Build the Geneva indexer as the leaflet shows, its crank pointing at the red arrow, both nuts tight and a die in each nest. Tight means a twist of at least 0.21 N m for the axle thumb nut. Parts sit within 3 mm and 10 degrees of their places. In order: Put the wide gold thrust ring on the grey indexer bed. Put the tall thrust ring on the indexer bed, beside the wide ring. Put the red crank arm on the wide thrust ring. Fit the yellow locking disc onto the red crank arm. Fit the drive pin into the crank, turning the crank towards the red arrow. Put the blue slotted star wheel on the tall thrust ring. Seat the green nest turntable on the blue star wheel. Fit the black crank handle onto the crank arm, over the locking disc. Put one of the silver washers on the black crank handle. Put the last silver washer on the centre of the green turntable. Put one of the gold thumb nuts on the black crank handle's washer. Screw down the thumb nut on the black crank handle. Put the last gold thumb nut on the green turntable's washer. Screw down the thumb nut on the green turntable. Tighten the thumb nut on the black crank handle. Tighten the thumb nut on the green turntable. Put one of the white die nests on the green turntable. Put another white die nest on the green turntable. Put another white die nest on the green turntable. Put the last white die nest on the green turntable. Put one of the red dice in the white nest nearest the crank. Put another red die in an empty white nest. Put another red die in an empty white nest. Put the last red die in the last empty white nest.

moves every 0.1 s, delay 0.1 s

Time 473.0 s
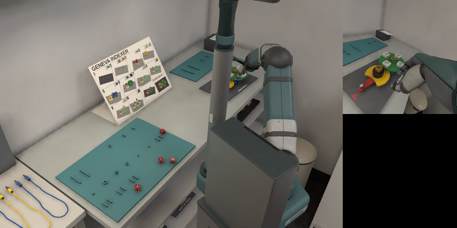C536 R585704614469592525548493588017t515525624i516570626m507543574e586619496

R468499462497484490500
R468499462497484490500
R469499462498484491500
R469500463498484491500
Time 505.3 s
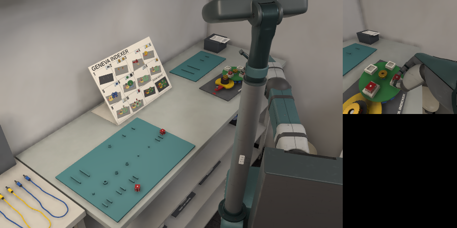C536 R599713643457584534564502576006t516533624i516562625m507545563e599661514

R500496500
R500496500
hold
hold
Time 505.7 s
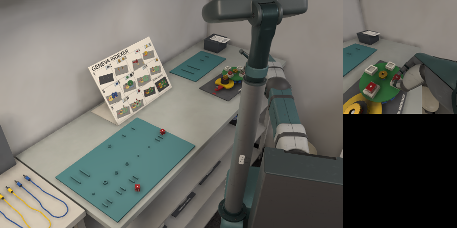C536 R599712643457584534564502576006t516533624i516562625m507545563e599660514

hold
hold
R501500500499500500500
R501501500
R501503500499500500500
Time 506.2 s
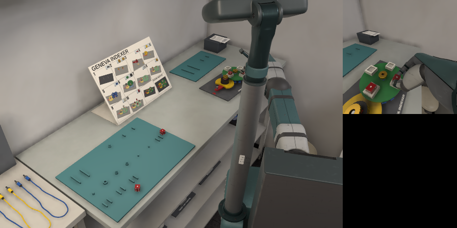C536 R599712643457584533564502576006t516533624i516562625m507545563e599661514

R500504500
R500503500
hold
Rt499508498
